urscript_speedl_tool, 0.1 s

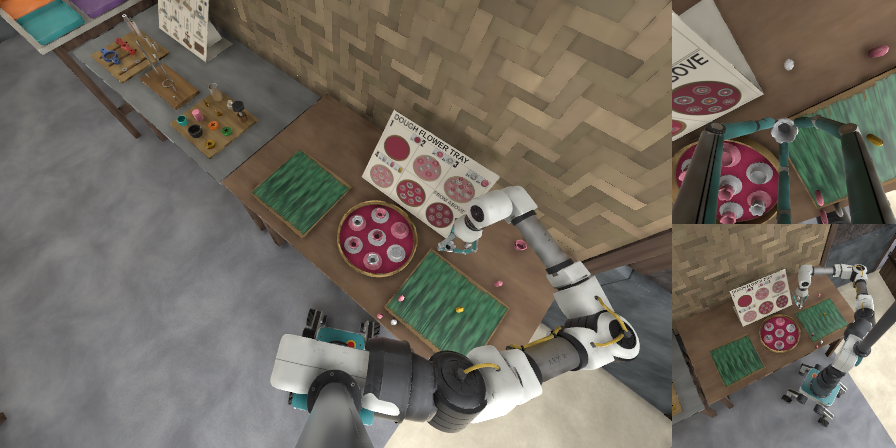R 390 986 338, 0 100 0, -14 0 -99, 34, tips 0 -22 199, 20 12 199, -21 12 200. Base. Camera 1078, -1 92 39, 100 1 0

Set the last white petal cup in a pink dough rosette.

speedl(in_tool([-0.211, -0.080, 0.006, -0.01, -0.01, 0.24]), a=5)
rq_move(228)
set_thumb([0.000, 0.000, 0.000])
set_index([0.000, 0.000, 0.000])
set_middle([0.000, 0.000, 0.000])
set_base([0.000, 0.000, 0.00])
